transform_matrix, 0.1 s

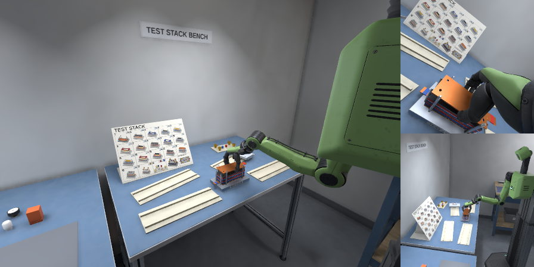R 508 -270 94, 10 -3 -99, 95 -29 11, 53, tips 16 13 124, 24 81 125, 6 81 126, -10 43 56. Base. Camera 91 475 559, 61 -72 -32, -76 -65 1
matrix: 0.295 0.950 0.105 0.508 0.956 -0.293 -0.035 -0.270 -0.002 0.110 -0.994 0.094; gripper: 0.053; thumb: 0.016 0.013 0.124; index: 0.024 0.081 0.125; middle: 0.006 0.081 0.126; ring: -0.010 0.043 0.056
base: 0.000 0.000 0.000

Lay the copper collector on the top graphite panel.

matrix: 0.294 0.955 0.044 0.508 0.955 -0.293 -0.041 -0.270 -0.026 0.054 -0.998 0.089; gripper: 0.038; thumb: 0.016 0.033 0.121; index: 0.023 0.071 0.124; middle: 0.006 0.070 0.123
